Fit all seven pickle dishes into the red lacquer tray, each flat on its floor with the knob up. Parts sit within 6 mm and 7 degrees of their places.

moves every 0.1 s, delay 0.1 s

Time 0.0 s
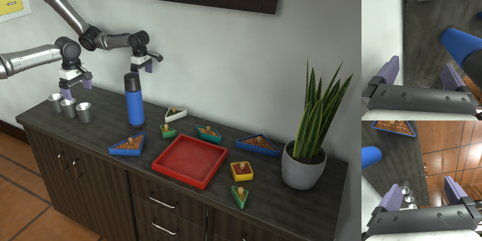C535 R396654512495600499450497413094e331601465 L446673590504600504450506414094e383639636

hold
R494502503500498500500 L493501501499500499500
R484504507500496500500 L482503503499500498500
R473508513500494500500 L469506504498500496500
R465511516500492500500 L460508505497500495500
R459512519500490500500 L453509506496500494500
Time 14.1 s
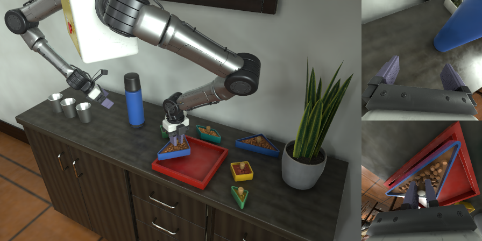C535 R492706498504600497583498555018e544608458 L409696566557576532545504411094e331598577

R499512501e494510498
R499510501e494509498
R500506500e497504500
R500503501e498502501
R500501500e499502500
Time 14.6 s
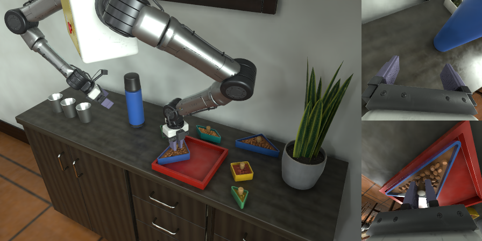C535 R492711499504600497583498555018e542612458 L409696566557576532545504411094e331598577

Re500501500
hold
L500500500
R500502499500500500522
hold
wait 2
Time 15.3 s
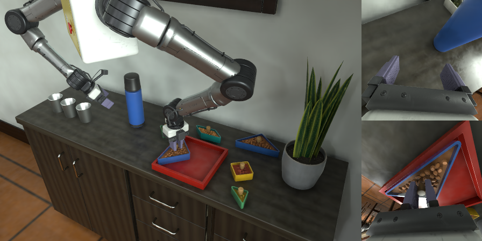C535 R492712499504600497583498555019e541612458 L410696566557576532545504411094e331598577

hold
hold
R500497501
R500488501
R502479502500501500500
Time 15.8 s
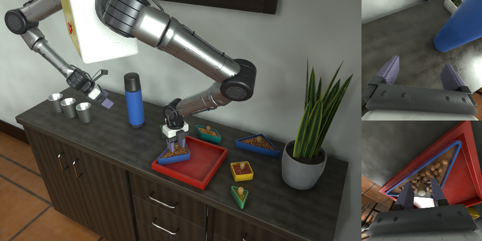C535 R492711499504600497583498555040e541612458 L409696566557576532545504411094e331598577

R511475508500505500500
R521476518500510500500
R528484526500514500500
R532494530500517500500
R533499532500518500500
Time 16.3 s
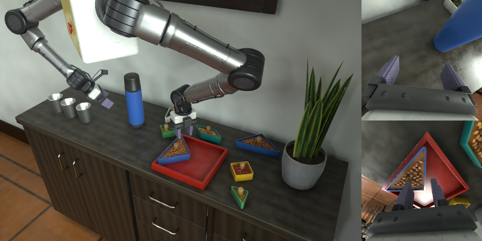C535 R502700507504600497592498540040e546604458 L410696566557576532545504411094e331598577

R534499532500518500500
R535500532500518500500
R534501531501517500500
R530501528501515499500
R526502524500514499500
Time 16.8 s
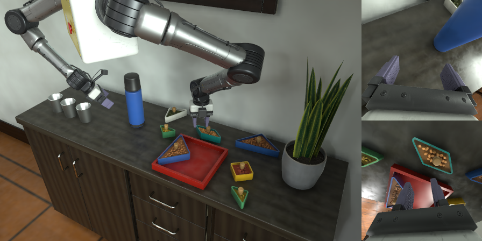C535 R521700524502600496600498508040e547602464 L409696566557576532545504411094e331598577

R521507519500511500500
R515512513500507500500
R507512506
R502509501500501500500
hold
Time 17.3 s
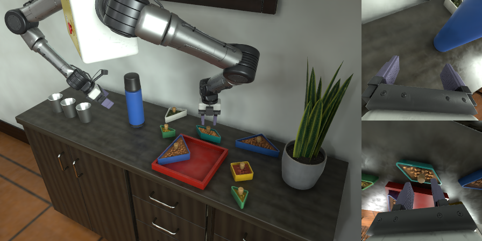C535 R529705531502600495600498493040e545604470 L409696566557576532545504411094e331598577

R500501500
hold
hold
R499508500
R499515501
R499517501
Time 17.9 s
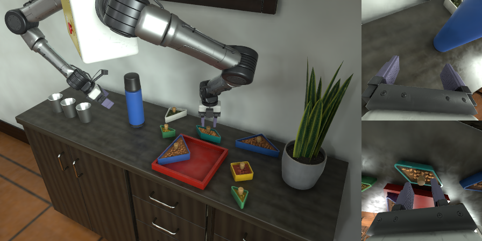C535 R529708531502600495600498493040e544606470 L410696566557576532545504411094e331598577

R500515501
R500512500
R500508500
R500505499
hold
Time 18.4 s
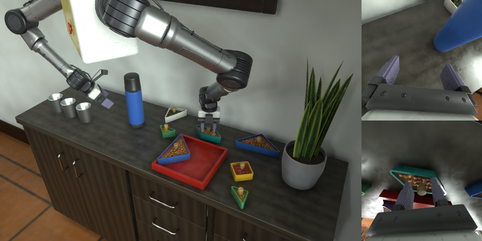C535 R529714532502600495600498493040e541611472 L409696566557576532545504411094e331598577

hold
hold
R500499500500500500460
hold
hold
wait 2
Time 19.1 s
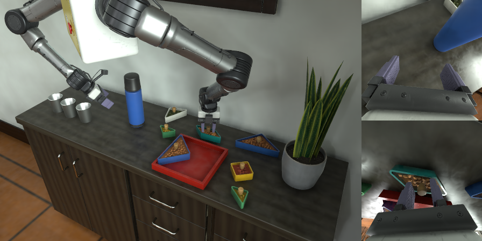C535 R529715532502600495600498493032e540611472 L409696566557576532545504411094e331598577

hold
hold
hold
R500494500
R500484500
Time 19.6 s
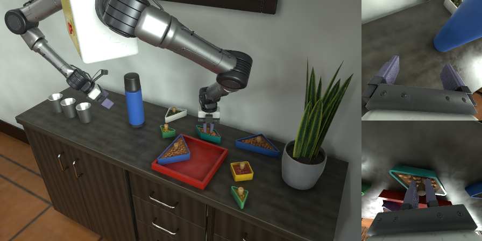C535 R529714532502600495600498493018e540611472 L409696566557576532545504411094e331598577

R501471500
R501459500
R501464500
R500483500
R499497500500500500500
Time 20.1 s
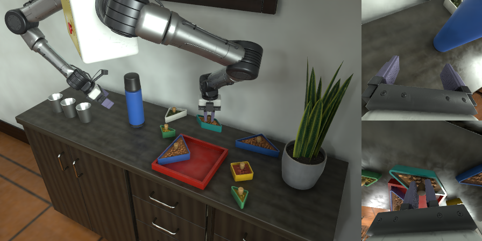C535 R529699531502600495600498493018e547601469 L410696566557576532545504411094e331598577

hold
hold
R495491492500501500500
R487484482500502500500
R479486470500503500500
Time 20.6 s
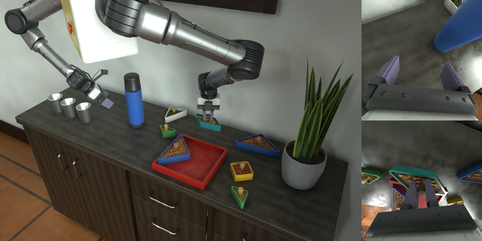C535 R527696529502600496600497492018e547600467 L409696566557576532545504411094e331598577

R474494462500504500500
R472500462500504500500
R475504467500503500500
R483510477
R490515486499501501500
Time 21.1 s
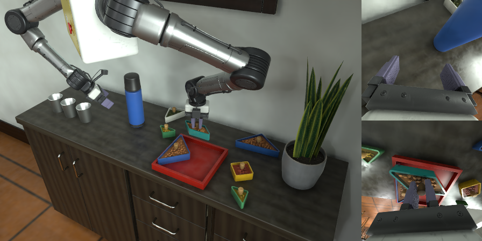C535 R514695511502600496599497486018e548601453 L409696566557576532545504411094e331598577

R496513495
R499510499
hold
R500501500
hold
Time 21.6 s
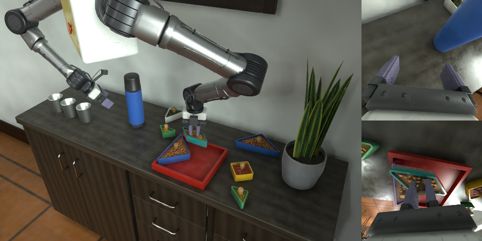C535 R512701508502600495599498485018e546605451 L409696566557576532545504411094e331598577

hold
R500502501
R501505501
R500509500
R500512500
R500514500
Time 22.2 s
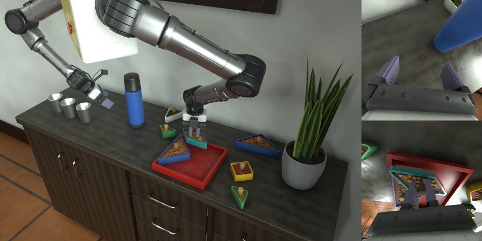C535 R512704509502600495599498485018e545606452 L409696566557576532545504411094e331598577

R499514501
R498512502
R499510502
R500507501
R500504500
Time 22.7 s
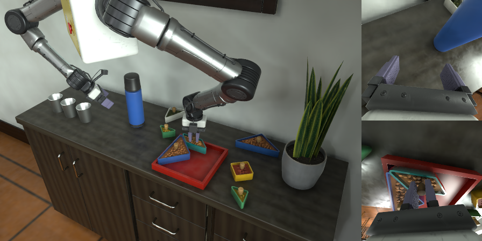C535 R512711509502600495599498485018e543610454 L409696566557576532545504411094e331598577

hold
hold
R500500500500500500522
hold
hold
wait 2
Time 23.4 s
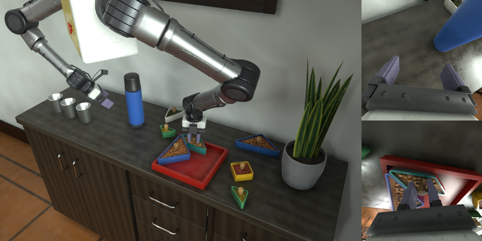C535 R512712509502600495599498485030e542611455 L409696566557576532545504411094e331598577

hold
R500498500
R500489501503500500500
R500478504506500499500
R496475515507500499500
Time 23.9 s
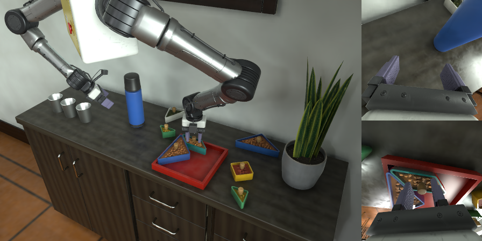C535 R511709510502600497599498485040e543610453 L409696566557576532545504411094e331598577

R490478531507500499500
R486487544508500498500
R484495549508500498500
R483499551507500499500
R483499552506500499500
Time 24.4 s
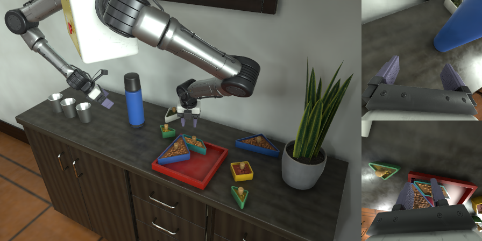C535 R506700527505599511599497485040e542611461 L409696566557576532545504411094e331598577

R483499551504500499500
R482499549
R482499549
R482500549
R484501545
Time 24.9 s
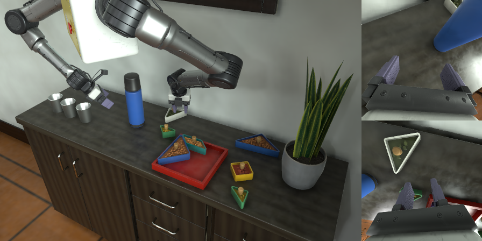C535 R497700555506598516599497485040e533616483 L410696566557576532545504411094e331598577

R486502539
R489506529
R493510521
R497511510
R500510503
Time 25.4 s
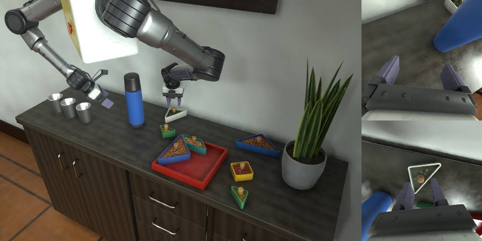C535 R490703574506599516599497485040e521618500 L409696566557576532545504411094e331598577

R500506500
hold
hold
hold
R500507500
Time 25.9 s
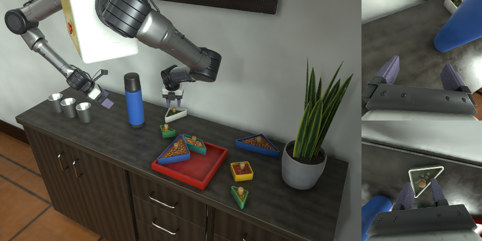C535 R490705575506598517599497485040e519619501 L409696566557576532545504411094e331598577

R499514501e490509499
R498516501
R499514501
R501511501
R500508500
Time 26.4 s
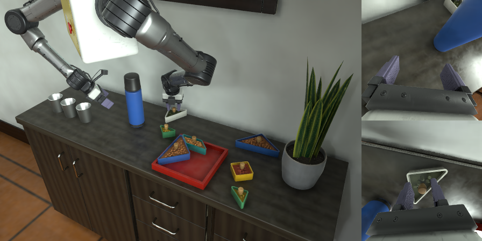C535 R490712576506598516599497485040e515622501 L409696566557576532545504411094e331598577

R499504500
hold
hold
hold
R500500499500500500460
hold
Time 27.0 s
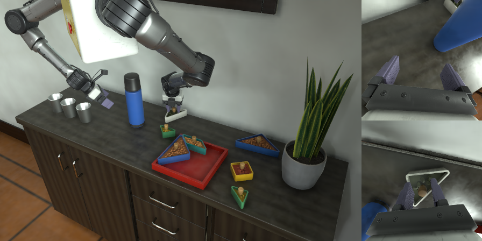C535 R489714576506598517599497485040e514623501 L409696566557576532545504411094e331598577

hold
hold
hold
hold
R500498500
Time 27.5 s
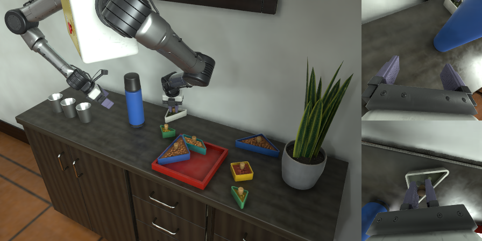C535 R489714576506598517599497485018e514623501 L409696566557576532545504411094e331598577

R500489500
R500477501
R501465501
R501460500
R500474500
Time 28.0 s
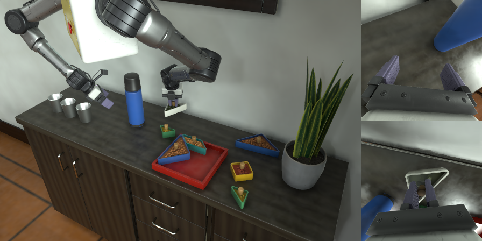C535 R489702576506598517599497485018e519619501 L409696566557576532545504411094e331598577

R500491501
R499499500
hold
R501498498500502500500
R506492491500507500500
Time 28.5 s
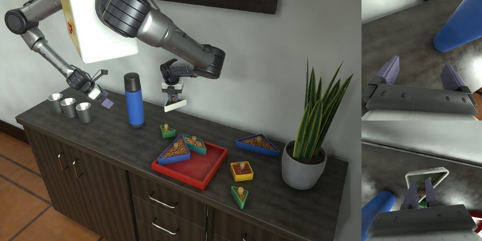C535 R489698576506598517599497485018e523616501 L409696566557576532545504411094e331598577

R511485481500513500500
R519487468500522500500e518503466
R524494458500529500500
R526500451500532500500
R527500451500533500500
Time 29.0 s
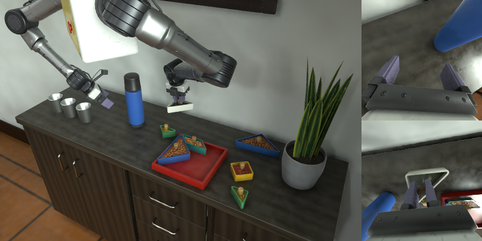C535 R498693559511598513586497449018e530617487 L409696566557576532545504411094e331598577

R527500452500533500500
R526501452500532500500
R526500452500532500500
R526500451499533500500
R525500451499533500500e498504452
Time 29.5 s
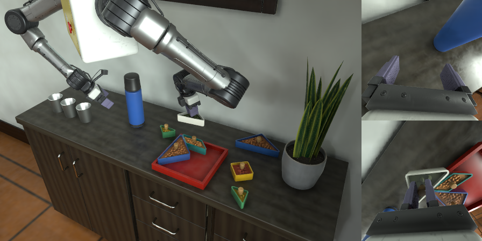C535 R513693531517598504539497408018e535620460 L409696566557576532545504411094e331598577

R525500451500533500500
R525500451500533500500
R526500453499532499500
R523501457499529500500
R519504462500525500500
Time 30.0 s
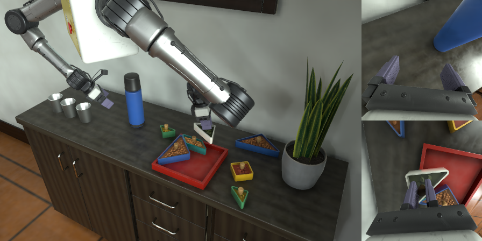C535 R526693504516598493478496402018e533620435 L409696566557576532545504411094e331598577

R514510472500518500500
R509515483500511500500
R504514493500505499500
R501510498
R500505500500500500500
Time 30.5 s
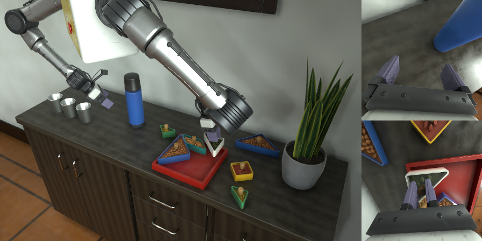C535 R531699493514598489455497411018e530619425 L409696566557576532545504411094e331598577

hold
hold
hold
R500501500
R500503500
R500508500
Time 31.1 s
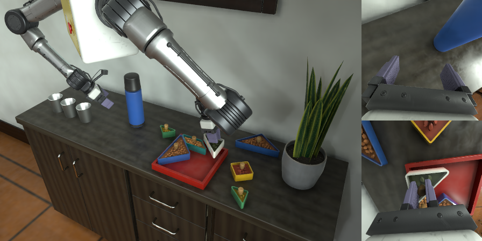C535 R531701493514598489455497411018e530620425 L409696566557576532545504411094e331598577

R500511501
R500514500
R500515500
R500513499
R501509500500499500500
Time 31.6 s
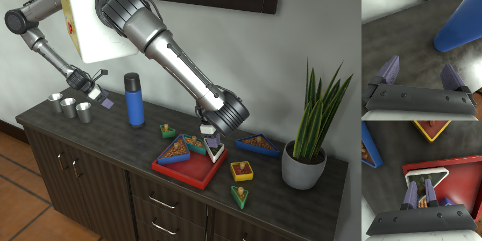C535 R531707493514598489455496411018e528622427 L409696566557576532545504411094e331598577

R501506500
R501504500
hold
hold
R500500500500500500522
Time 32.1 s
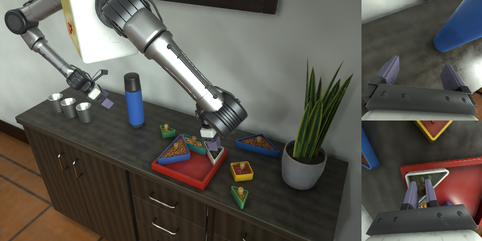C535 R532711493514598489456496410018e528623428 L409696566557576532545504411094e331598577

hold
hold
hold
hold
hold
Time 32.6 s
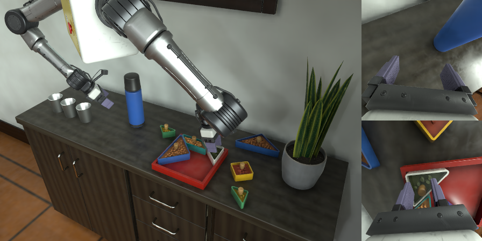C535 R532711493514598489456496410040e528623428 L409696566557576532545504411094e331598577

R500499500
R499490500502500503500
R501480501503500506500
R514476505503500506500
R528479510503500506500
R539487513503500507500
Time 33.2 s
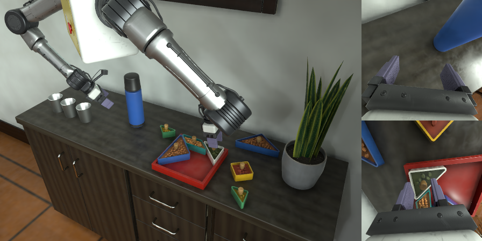C535 R534704494508599492456497410040e530619425 L409696566557576532545504411094e331598577

R545495514503501507500
R547499515503501506500
R548500514503500506500
R548500514
R547500514
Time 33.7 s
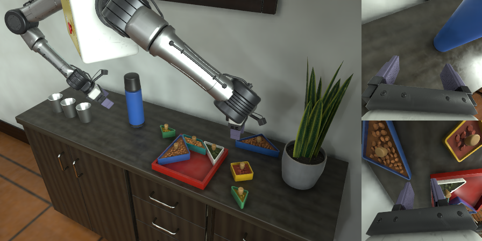C535 R557701502495600498456496410040e537615434 L409696566557576532545504411094e331598577

R541501513
R536503510
R527507507
R519510505
R509511502
